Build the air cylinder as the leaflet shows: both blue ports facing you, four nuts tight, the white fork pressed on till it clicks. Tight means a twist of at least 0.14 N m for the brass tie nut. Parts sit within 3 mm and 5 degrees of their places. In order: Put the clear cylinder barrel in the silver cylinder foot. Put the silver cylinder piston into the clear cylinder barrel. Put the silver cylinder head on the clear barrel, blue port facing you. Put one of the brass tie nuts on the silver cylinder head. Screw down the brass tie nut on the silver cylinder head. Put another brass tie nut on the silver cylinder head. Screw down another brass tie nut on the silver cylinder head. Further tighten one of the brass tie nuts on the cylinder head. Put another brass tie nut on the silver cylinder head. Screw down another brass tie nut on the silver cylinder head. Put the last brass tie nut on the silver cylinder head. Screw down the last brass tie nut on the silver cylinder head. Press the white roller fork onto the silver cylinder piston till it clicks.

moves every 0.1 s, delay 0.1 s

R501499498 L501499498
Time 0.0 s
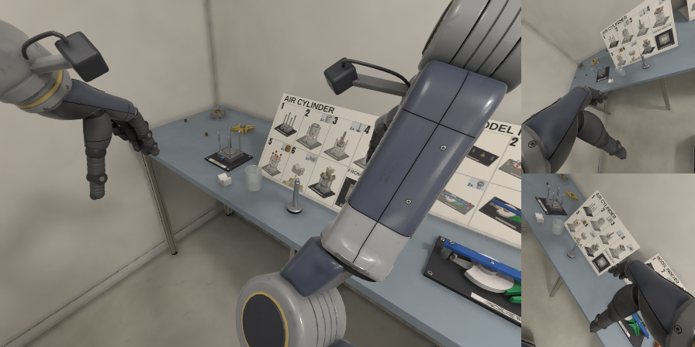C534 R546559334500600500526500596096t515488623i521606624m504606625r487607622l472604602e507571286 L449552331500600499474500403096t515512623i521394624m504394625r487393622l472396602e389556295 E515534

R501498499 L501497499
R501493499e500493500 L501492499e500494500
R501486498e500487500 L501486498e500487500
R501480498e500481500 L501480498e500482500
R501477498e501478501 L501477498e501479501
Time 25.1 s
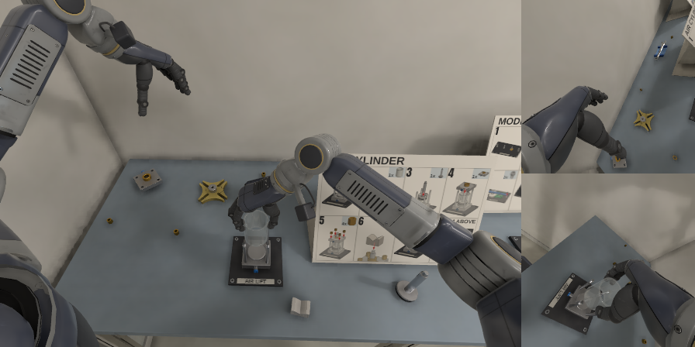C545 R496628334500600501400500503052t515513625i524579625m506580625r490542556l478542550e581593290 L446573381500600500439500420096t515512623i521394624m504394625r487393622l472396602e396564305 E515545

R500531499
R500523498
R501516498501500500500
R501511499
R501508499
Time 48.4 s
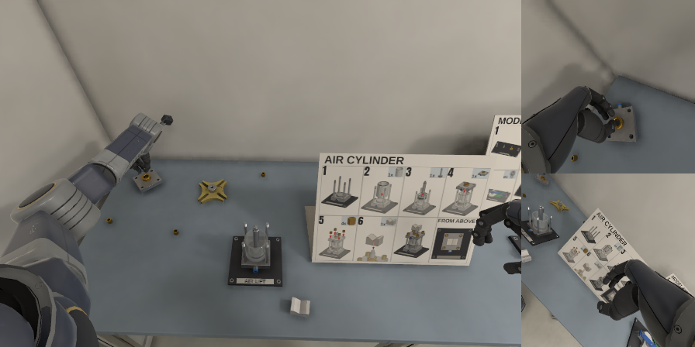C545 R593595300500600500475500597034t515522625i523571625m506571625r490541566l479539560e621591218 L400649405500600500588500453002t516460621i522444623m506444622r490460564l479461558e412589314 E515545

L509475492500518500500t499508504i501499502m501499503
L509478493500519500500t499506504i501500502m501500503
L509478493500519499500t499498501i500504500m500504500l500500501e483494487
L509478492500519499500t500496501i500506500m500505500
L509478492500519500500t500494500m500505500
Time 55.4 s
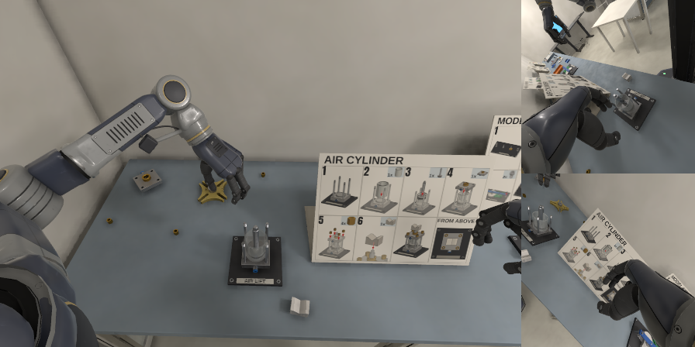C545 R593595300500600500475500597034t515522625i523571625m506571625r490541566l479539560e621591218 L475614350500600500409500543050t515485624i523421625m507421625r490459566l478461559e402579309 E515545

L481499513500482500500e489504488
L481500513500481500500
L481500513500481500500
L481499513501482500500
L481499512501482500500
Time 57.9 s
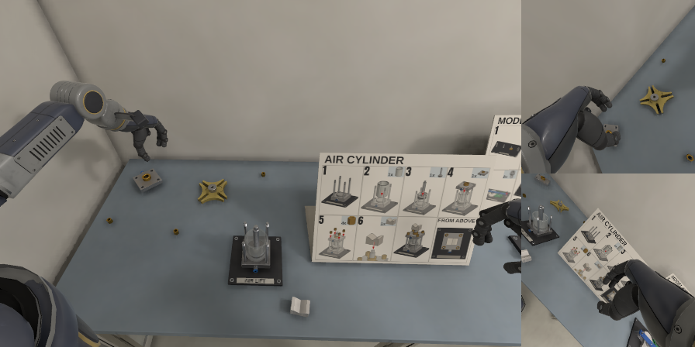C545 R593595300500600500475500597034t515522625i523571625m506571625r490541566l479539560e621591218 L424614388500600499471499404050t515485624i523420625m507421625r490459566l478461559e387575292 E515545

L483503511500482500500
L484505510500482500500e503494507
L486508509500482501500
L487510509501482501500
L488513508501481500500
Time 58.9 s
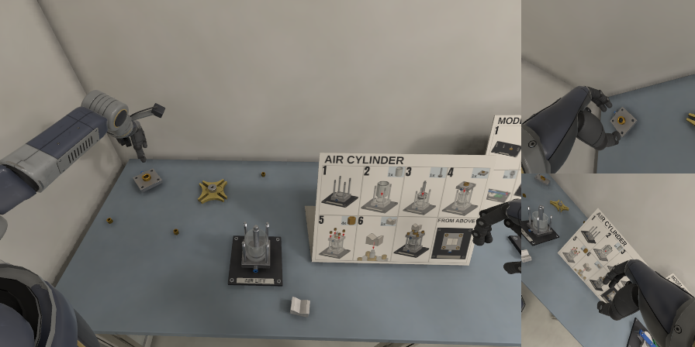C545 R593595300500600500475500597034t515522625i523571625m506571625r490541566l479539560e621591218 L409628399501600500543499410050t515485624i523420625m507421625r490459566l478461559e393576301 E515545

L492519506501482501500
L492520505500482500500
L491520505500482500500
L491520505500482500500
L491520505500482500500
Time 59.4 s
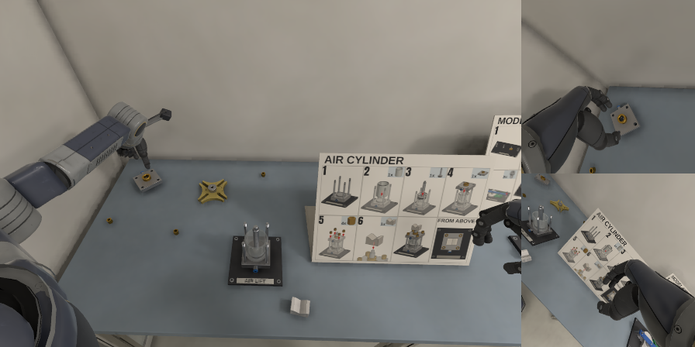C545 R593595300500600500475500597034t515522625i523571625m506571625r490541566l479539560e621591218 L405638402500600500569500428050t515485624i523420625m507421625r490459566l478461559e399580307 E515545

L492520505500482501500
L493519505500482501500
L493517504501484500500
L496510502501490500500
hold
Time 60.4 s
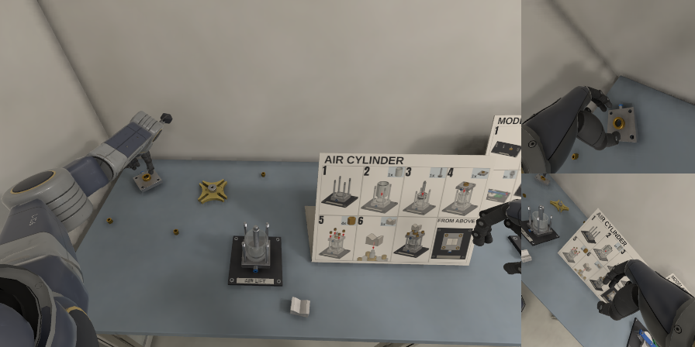C545 R593595300500600500475500597034t515522625i523571625m506571625r490541566l479539560e621591218 L400650405500600500590500457050t515485624i523420625m507421625r490459566l478461559e413584316 E515545

L500519497501500503500
L500519497e507506502
L499512499e507503503
L499507499e505502502
L500505498
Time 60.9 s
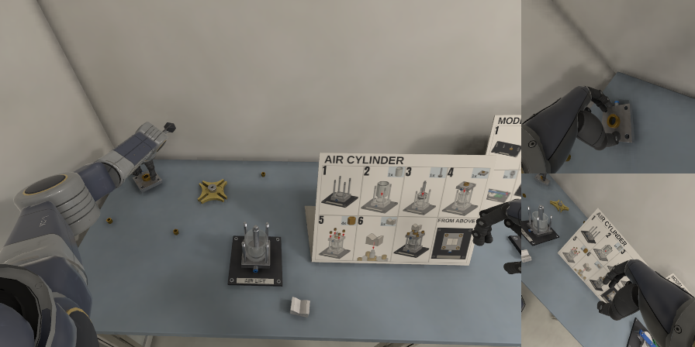C545 R593595300500600500475500597034t515522625i523571625m506571625r490541566l479539560e621591218 L400657405497600501590503457050t515485624i523420625m507421625r490459566l478461559e415586316 E515545

L500504498
L500504499
hold
Lt500500501
hold
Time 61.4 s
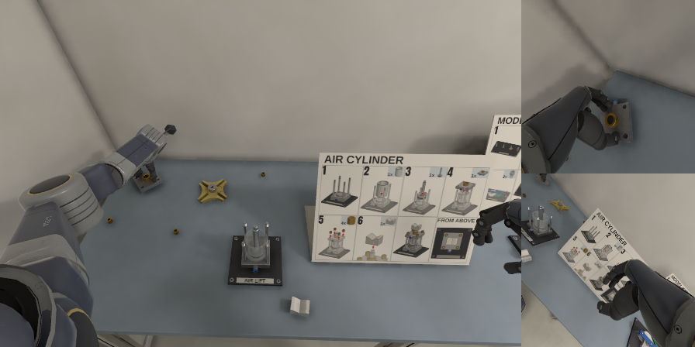C545 R593595300500600500475500597034t515522625i523571625m506571625r490541566l479539560e621591219 L400659405498600501590503457050t515485624i523420625m507421625r490459566l478461559e416587317 E515545

hold
L500501498t501495500i500505500m500505500
L500500498
Lm500505500
Lt500495500i500504500m500505500
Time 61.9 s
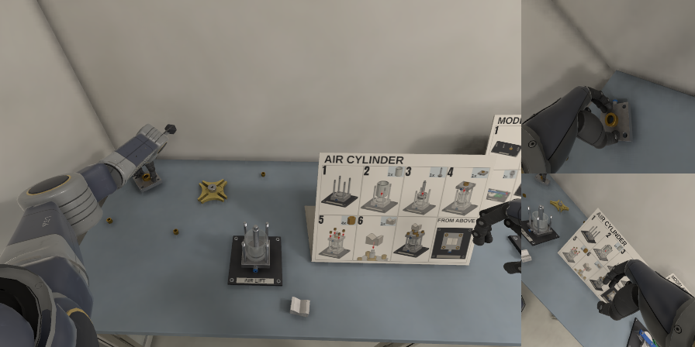C545 R593595300500600500475500597034t515522625i523571625m506571625r490541566l479539560e621591218 L400658405498600501590502457043t515483624i523425625m507425625r490459566l478461559e415587317 E515545

Li500504500m500505500
Lt500496500i500504500m500505500
Lt500501500i500504500m500505500
Li500504500m500505500
Li500504500m500505500
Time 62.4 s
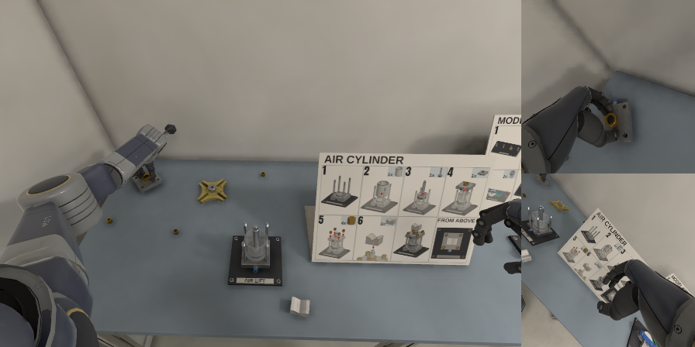C545 R593595300500600500475500597034t515522625i523571625m506571625r490541566l479539560e621591218 L400658405498600501590503457034t515480625i523430625m506432625r490459566l478461559e415587317 E515545

Lt500501500i500504500m500505500
Li500504500m500505500
Li500504500m500501500
Li500504500m500500499
Lt500497500i501500500m500502499
Lt500489498i500503499m500506498r500500499l501500499
Lt501481497i499507498m499510497r500500497l501500497
Lt501478495i498510497m499512496
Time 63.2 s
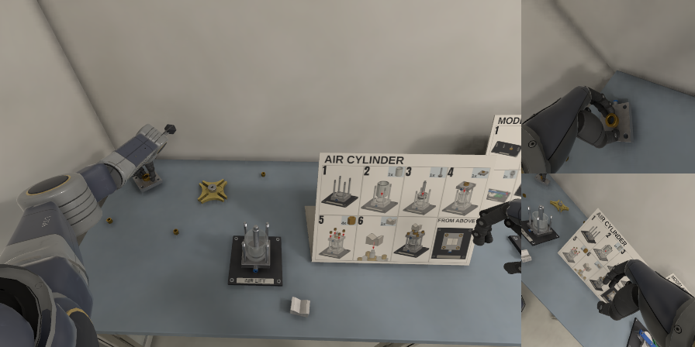C545 R593595300500600500475500597034t515522625i523571625m506571625r490541566l479539560e621591218 L400658405498600501590503457028t515479624i524436625m507437625r490459566l478461559e415587317 E515545

Lm499510496r500500497
Lt502481494i498510497m500512495r500500497l501499498
Ll501499498
Lr500500497l501499498
L500499499t501481495r500499497l500500498
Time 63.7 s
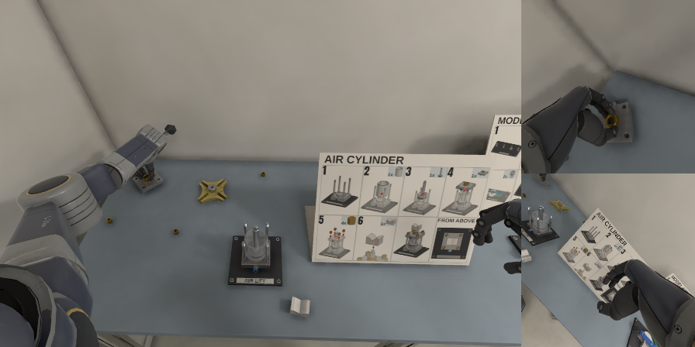C545 R593594300500600500475500597034t515522625i523571625m506571625r490541566l479539560e621591218 L400659405498600501590503457020t515474624i523439625m507439625r490459561l479460555e415587317 E515545

L500497499
L500494499i499509497r500499497l500500498
L500489499
L500484499
L500482499t501480494m499511496r500499499l500499499
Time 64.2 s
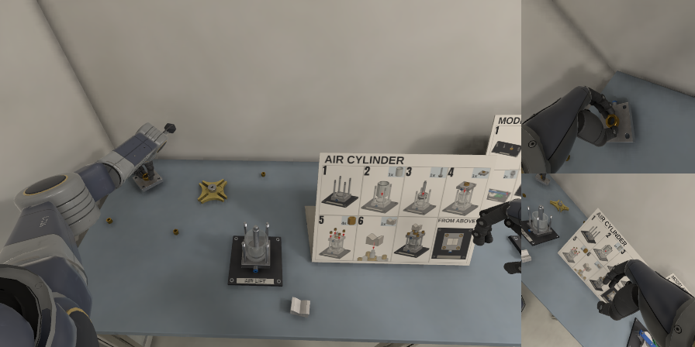C545 R593594300500600500475500597034t515522625i523571625m506571625r490541566l479539560e621591218 L400656405497600501590503457020t515474624i524439625m507440625r490458557l479460552e414585316 E515545

L500482499
L500488499
hold
hold
L501485497501503500500
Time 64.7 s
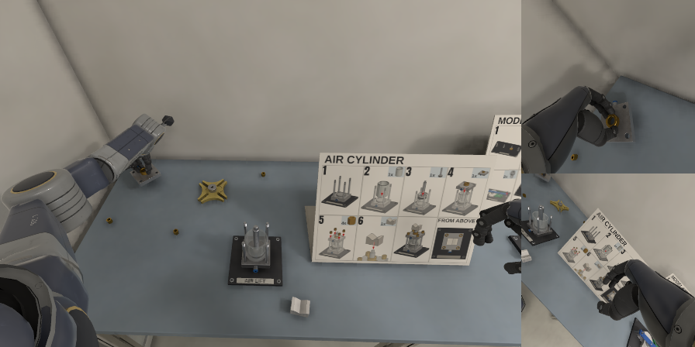C545 R593594300500600500475500597034t515522625i523571625m506571625r490541566l479539560e621591218 L400651405497600501590503457020t515474624i524439625m507440626r490458557l478459551e412584316 E515545

L503472496500507500500
L505470494500512500500e480487489
L508476492500517500500e478489486
L509478492500519500500
L509479492499519499500
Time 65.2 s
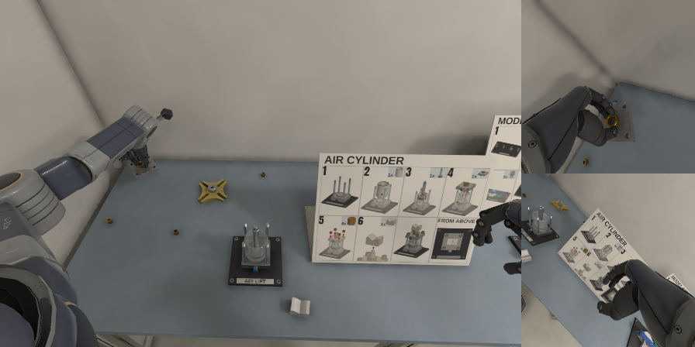C545 R593595300500600500475500597034t515522625i523571625m506571625r490541566l479539560e621591218 L402640403497600502581503442020t515474624i524439625m507440626r490458557l478459551e403580310 E515545

L509478493499519499500
L509478493499519499500
L509477492500518499500
L509477492500518500500e488490488
L509478492499519500500e489488489
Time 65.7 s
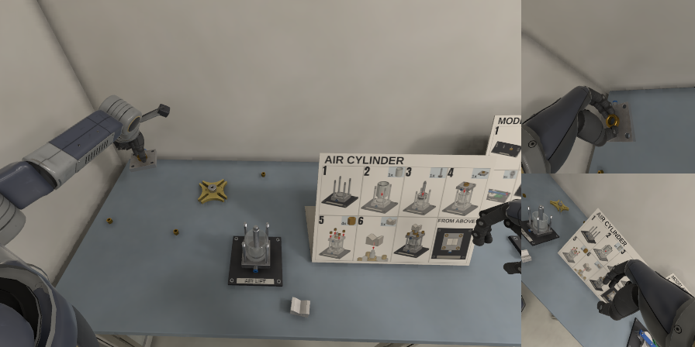C545 R593595300500600500475500597034t515522625i523571625m506571625r490541566l479539560e621591218 L407629400499600501556502417020t515474624i524439625m507440626r490458557l478459551e394576302 E515545

L509478492499519499500
L509479492500519499500
L510480492500519499500m499512494r499499499l500499499
L511482491500518500500
L512485490500518500500
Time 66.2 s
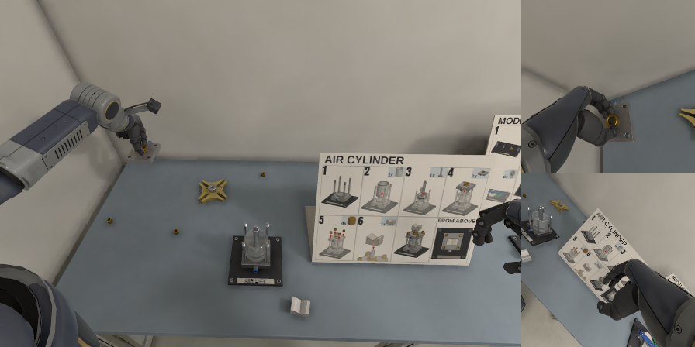C545 R593595300500600500475500597034t515522625i523571625m506571625r490541566l479539560e621591218 L412618396500600501523501403020t515474624i524439625m507440626r490458556l478459551e389572296 E515545

L514488489499519500500
L515491487499519500500e496499493
L517493486500519499500e497500495
L518495486500519499500e498502496
L518497486500519500500
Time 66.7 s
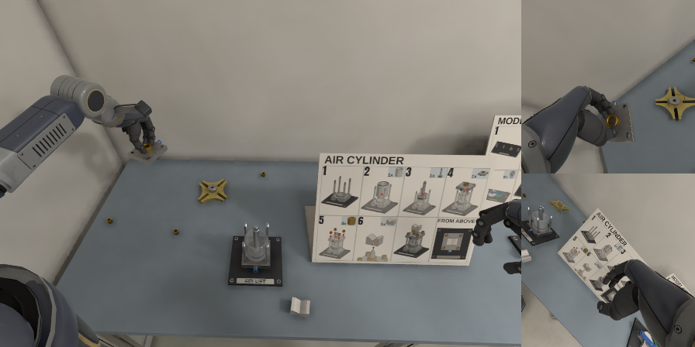C545 R593595300500600500475500597034t515522625i523571625m506571625r490541566l479539560e621591218 L420613390500600500487500401020t516474624i524439625m506440625r489457556l478458551e387572292 E515545

L519498485500518500500
L520499485500518500500
L519499485500519500500
L519499485500519500500
L518499485499519500500
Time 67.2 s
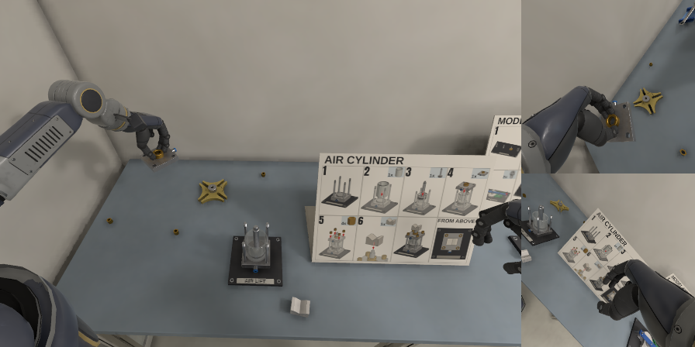C545 R593595300500600500475500597034t515522625i523571625m506571625r490541566l479539560e621591218 L431612383500600501453500412020t516474624i524439625m506440625r489457556l478458551e386576290 E515545

L519499485499519499500e502502503
L519498485500518499500
L519498485500518500500
L520499485500519500500
L519499485500519500500
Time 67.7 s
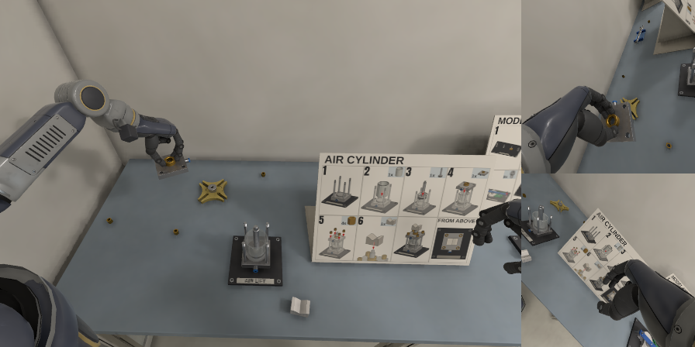C545 R593595300500600500475500597034t515522625i523571625m506571625r490541566l479539560e621591218 L441612375500600500425500433020t516474624i524439625m506440625r489457556l478458551e387578291 E515545

L519499485500519500500
L519499485499519500500e506500509
L519498485499518500500e506498510
L519498485500518500500e506499510
L519499485500519500500e507501510
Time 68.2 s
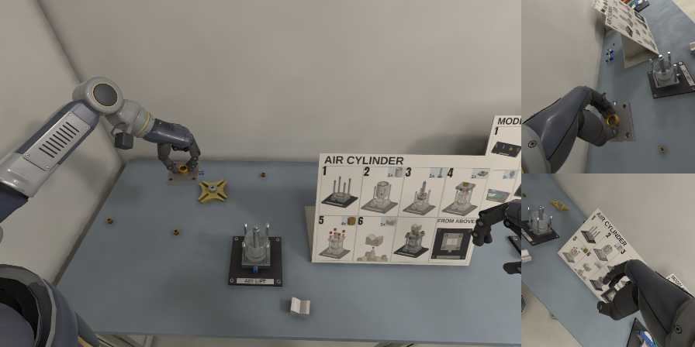C545 R593595300500600500475500597034t515522625i523571625m506571625r490541566l479539560e621591218 L451612368500600500407500464020t516474624i524439625m506440625r489457556l478458551e390579295 E515545

L519499485500519500500e508500511
L519499485500519500500
L519499485500519500500
L519498485499518500500
L519498485499518500500
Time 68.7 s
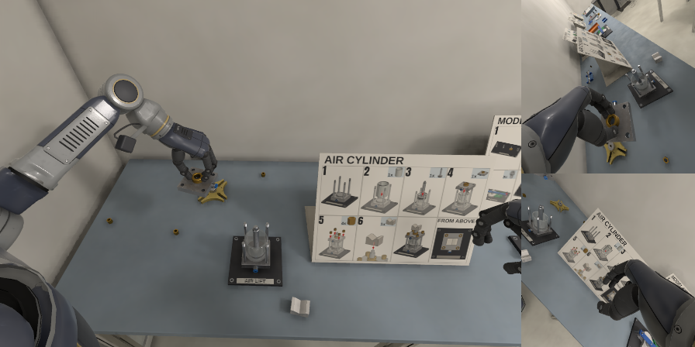C545 R593595300500600500475500597034t515522625i523571625m506571625r490541566l479539560e621591218 L462612360500600501400500500020t516474624i524439625m506440625r489457556l478458551e394580301 E515545

L519498485500519500500
L518499485500519500500e512497514
L518499485500519500500e513497514
L519499485500518500500e514497514
L519499485500518500500e515497514
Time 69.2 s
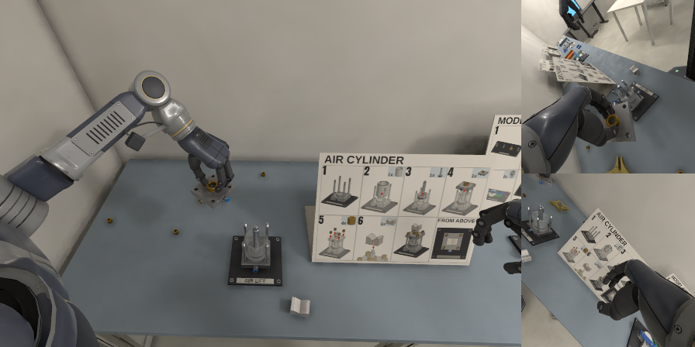C545 R593595300500600500475500597034t515522625i523571625m506571625r490541566l479539560e621591218 L473612351500600500408500538020t516474624i524439625m506440625r489457556l478458551e402579310 E515545

L518500485500519500500t500480495i499508498e516498514
L518501486500519499500e517499514
L518503486499518499500e518500513
L518503485499518499500e519500513
L518505485500519499500
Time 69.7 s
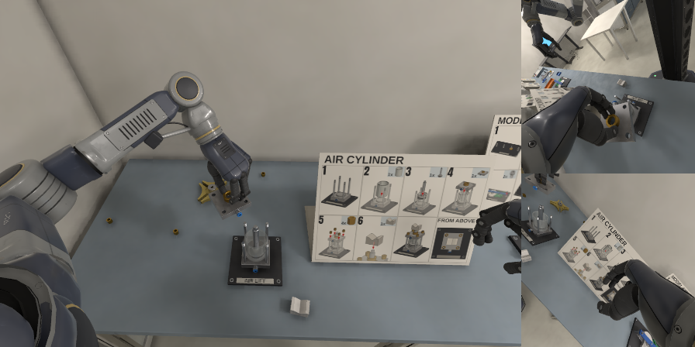C545 R593595300500600500475500597034t515522625i523571625m506571625r490541566l479539560e621591218 L482613345501600500424501565020t515474624i524439625m506440625r489457556l478458551e409578316 E515545

L517506486500519499500
L517507486500519499500
L517507486500518499500
L516507487500518499500e520500509
L514506488500516499500e518498508
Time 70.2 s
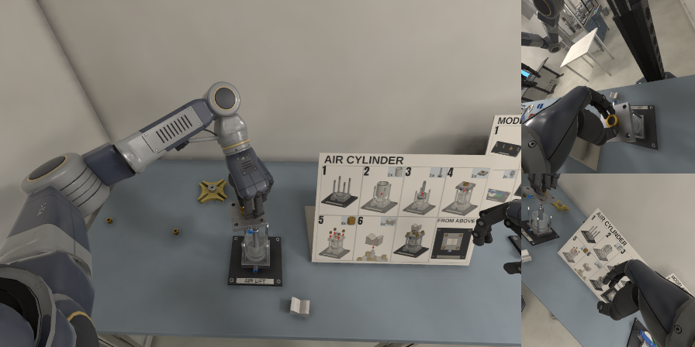C545 R593595300500600500475500597034t515522625i523571625m506571625r490541566l479539560e621591218 L492617337502600499452502588020t515474624i524439625m506440625r489457556l478458551e420580321 E515545

L508503492500510499500
hold
hold
hold
hold
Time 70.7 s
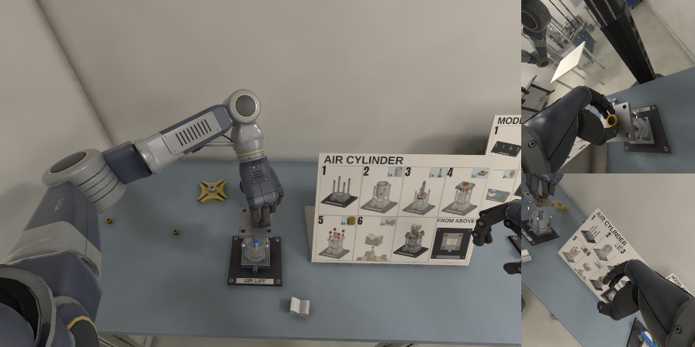C545 R593595300500600500475500597034t515522625i523571625m506571625r490541566l479539560e620591218 L496619334503600498466503594020t515474624i524439625m506440625r489457556l478458551e425580324 E515545

hold
hold
hold
L498503498501501503500
L498507498501502505500e505492504
L499507498e503489504
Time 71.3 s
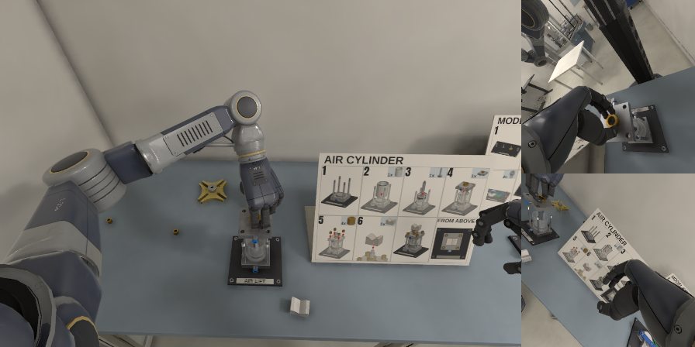C545 R593595300500600500475500597034t515522625i523571625m506571625r490541566l479539560e621591218 L496621334499600499468501595020t515474624i524439625m506440625r489457556l478458551e426578324 E515545

L500506499e501494502
L499506499e500499500
L499507499
L498509499
L499510499
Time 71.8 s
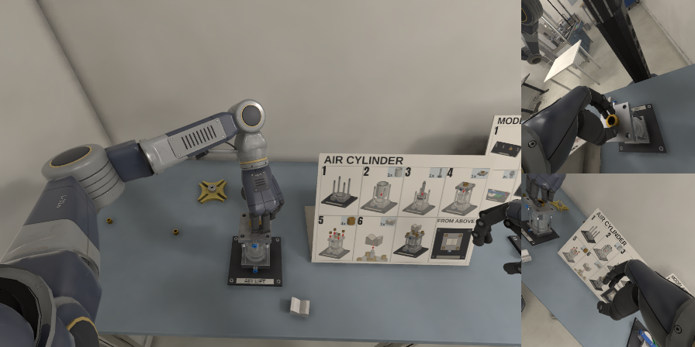C545 R593595300500600500475500597034t515522625i523571625m506571625r490541566l479539560e621591218 L496625334499600499468500595020t515474624i524439625m506440625r489457556l478458551e426577324 E515545

L499508499
L499507499
L499506499
L499506499
L499506499
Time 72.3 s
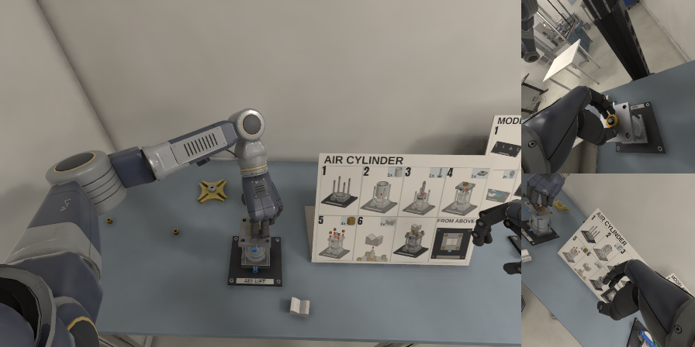C545 R593595300500600500475500597034t515522625i523571625m506571625r490541566l479539560e620591218 L496630334499600499468500595020t515474624i524439625m506440625r489457556l478458551e426580324 E515545

L499506499
L499506499
L499507499
L499507499
L499507499
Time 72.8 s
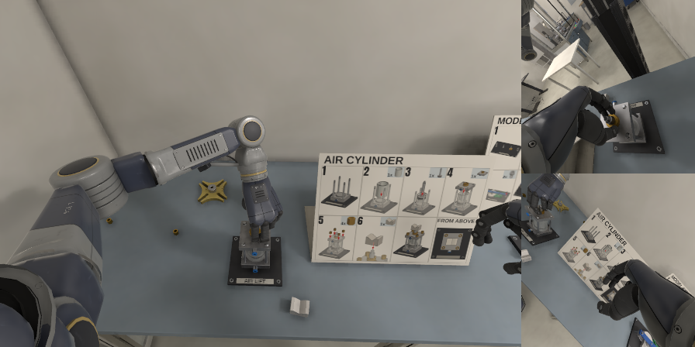C545 R593595300500600500475500597034t515522625i523571625m506571625r490541566l479539560e620591218 L496634334499600499468500595020t515474624i524439625m506440625r489457556l478458551e426582323 E515545

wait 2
L499500499
hold
Lt500484495i498506498m500508496
L499500500t500495499i499502499m500503499
Lt500501500i500499500m500499500e501496502
L499499501t500502500i501498500m500498500
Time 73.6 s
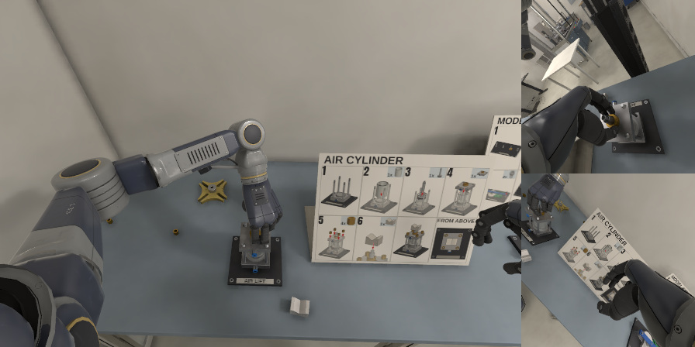C545 R593595300500600500475500597034t515522625i523571625m506571625r490541566l479539560e620591218 L496636334499600499468501595021t515475624i524439625m507440625r489457556l478458551e426584323 E515545

L498499502t500503500i500497500m500497500
Lt500504500i500496500m500496500
Lt500504500i500491500m500490500r500502504l500502504
Lt500501500i499490500m500489499r500501504l500501503
Li499494500m500493500r500502507l501502506
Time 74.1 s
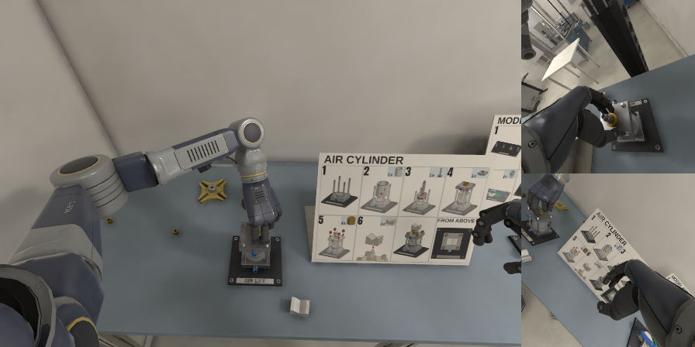C545 R593595300500600500475500597034t515522625i523571625m506571625r490541566l479539560e621591218 L496635335499600499468500595034t515480624i525431625m507431625r490458558l478459552e426582323 E515545

L499497499i499499500m500499500r500500504l501500503
L499487499t500499500r500500504l500500503
L500475499r500500502l500500502
L500467499r500500502
L499465498e500483504
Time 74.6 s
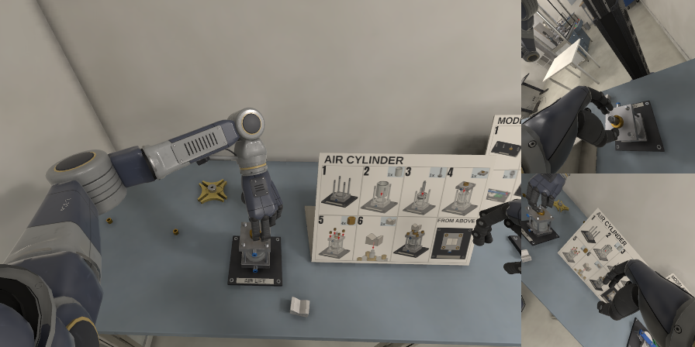C545 R593595300500600500475500597034t515522625i523571625m506571625r490541566l479539560e621591218 L496628335499600499468500595036t515479624i523428625m507428625r490459564l478460558e426580324 E515545

L499471498r500500501l501500501e501484504
L499479499r500501501e501487503
L499489499e502494502
Lr500501501l500501501
hold
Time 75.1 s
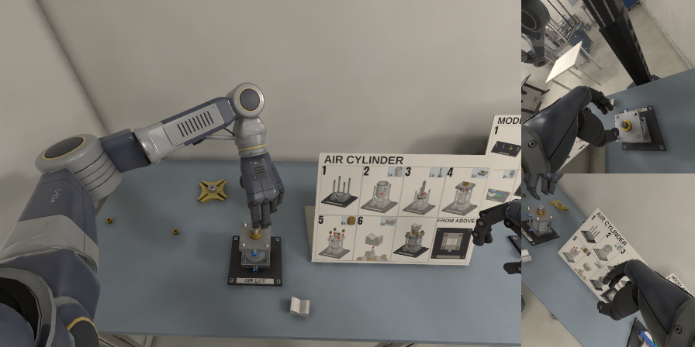C545 R593595300500600500475500597034t515522625i523571625m506571625r490541566l479539560e621591218 L496617335499600499468500595036t515479624i523428625m507428625r490460566l478461559e426573325 E515545

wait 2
Lt500503501i500495501m499504498
Lt499513502i497484502m499517487
Lt500525501i495477501m499527469
Lt500528498i493474498m500524460
Lt500522496i494481496m501511467
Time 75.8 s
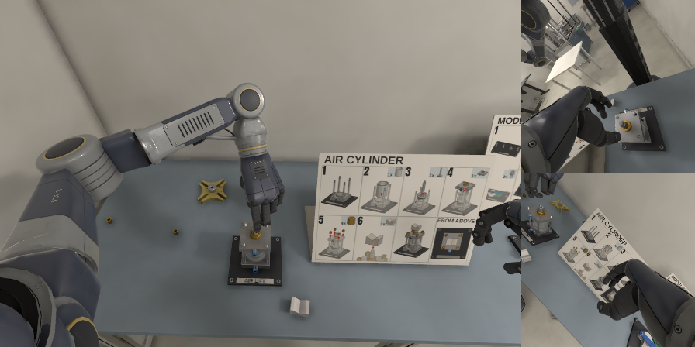C545 R593595300500600500475500597034t515522625i523571625m506571625r490541566l479539560e621591218 L496617335499600499468500595047t515491626i521413628m505445612r490460566l478461560e426573325 E515545

Lm501502480
Lm500500491
Lm500500495
hold
hold
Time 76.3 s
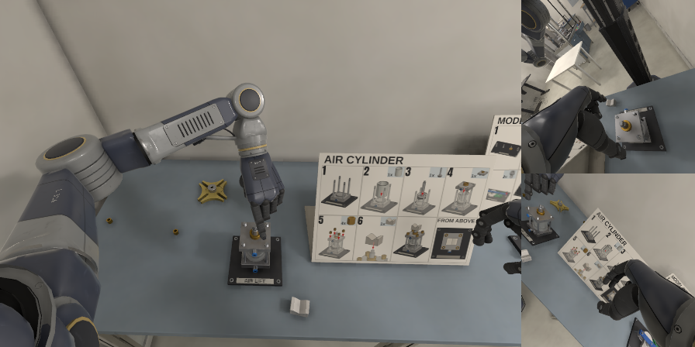C545 R593595300500600500475500597034t515522625i523571625m506571625r490541566l479539560e621591218 L496617335499600499468500595071t515513623i515397625m506456575r490460566l478461560e426573325 E515545

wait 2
L500494506500495500500t501487502i500507501
L500490514501489500500t501482502i500512501
L500493520501485500500t501483501i500511500
L500498523500482500500t500487500
L501499524500481500500t500487500i500507499
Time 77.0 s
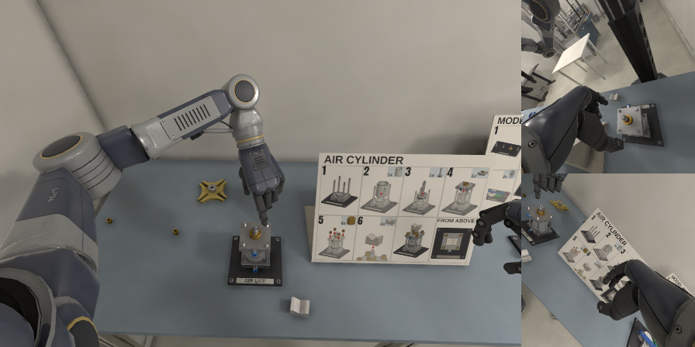C545 R593595300500600500475500597034t515522625i523571625m506571625r490541566l479539560e621591218 L496614342499600500452500588047t516495624i515410626m506456575r490460566l478461560e425573325 E515545

L501499524501481499500t500485500i500511500e498497500
L501499524501481499500t500487500i500512500e498496500
L500499523501481500500t500490500i500512500
L501500523501481500500t500493500i500512500
L501500524501481499500t500499500i500504500m500500499
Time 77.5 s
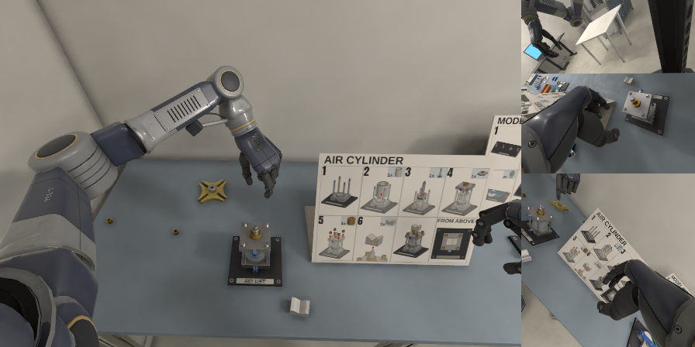C545 R593595300500600500475500597034t515522625i523571625m506571625r490541566l479539560e621591218 L497614354499600499426500567024t515479624i515423625m506456575r490460566l478461560e424572325 E515545

L501500524500481499500t501487497i502515497m500500497r500499498l501500498
L501499524500481500500t500499499i500503499m500501500r501500500l501500500e502498501
L501499524501482500500t500487497i501515497m500500499r500500499l501500499e501495501
L501499523501482500500t499505501i498496501m500500502r500500501l500500501e501495501
L501499523501481500500t500494499i500505499m500499500r500500499l500500499
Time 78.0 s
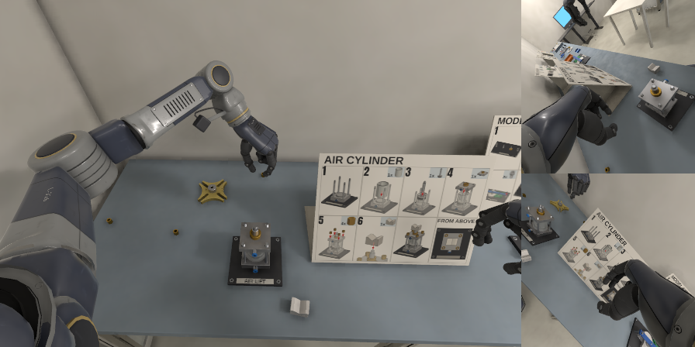C545 R593595300500600500475500597034t515522625i523571625m506571625r490541566l479539560e621591218 L498614368500600499407500537009t516470623i516436624m506457573r490460565l479461559e424571325 E515545

L501499524501481499500t500507502i499493502m500500501r500500501l500500501
L501499524501481499500t500505501
L501500524501481500500
L501499524501481500500
L501499523500481500500
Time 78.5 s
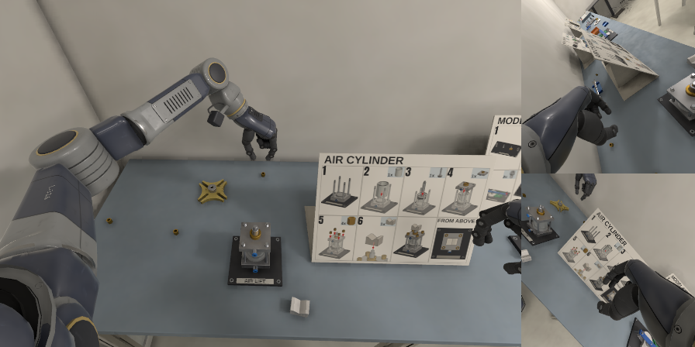C545 R593595300500600500475500597034t515522625i523571625m506571625r490541566l479539560e621591218 L499614382500600500400500501014t515473624i515433625m506457574r490460566l479461560e425570326 E515545

L501499523500481500500e507494503
L501500523501481500500e507494503
L501502522501481500500e507494503
L501504520501482500500
L501507518501482500500
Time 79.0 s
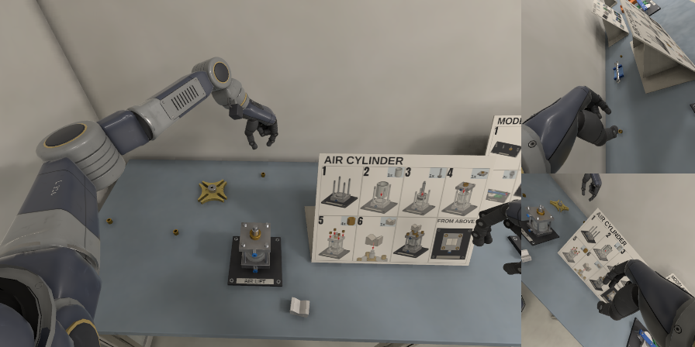C545 R593595300500600500475500597034t515522625i523571625m506571625r490541566l479539560e621591218 L500615395500600499406500466015t515474624i515433625m506457574r490460566l479461560e429567327 E515545

L501510516501481500500
L500514512500481500500
L500516510500481499500
L500520509501481500500
L500522507501481500500
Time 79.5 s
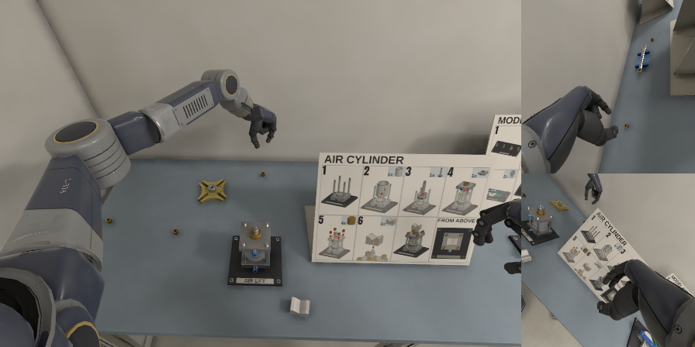C545 R593594300500600500475500597034t515522625i523571625m506571625r490541566l479539560e621591218 L501621404500600499424500435015t515474624i515433625m506457574r490460566l479461560e431568328 E515545

L500523506501481500500e507499502
L500523506500481500500
L500522506500481500500
L500523506500481500500
L500523506501481500500
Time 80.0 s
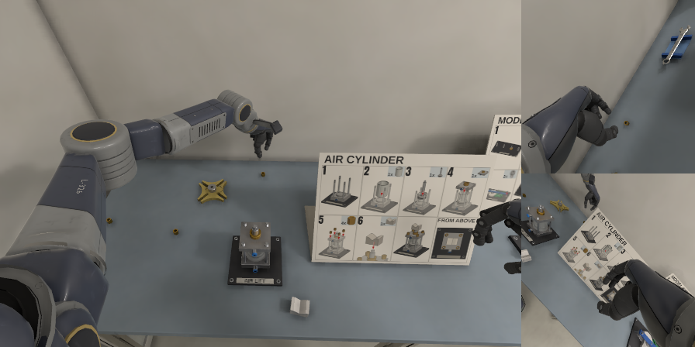C545 R593594300500600500475500597034t515522625i523571625m506571625r490541566l479539560e621591218 L501635408500600499455499411015t515474624i515433625m506457574r490460566l479461560e437569329 E515545

L499523506501481500500
L500523506500481500500
L500523506500481500500
L500522505501481500500
L500520505501483500500
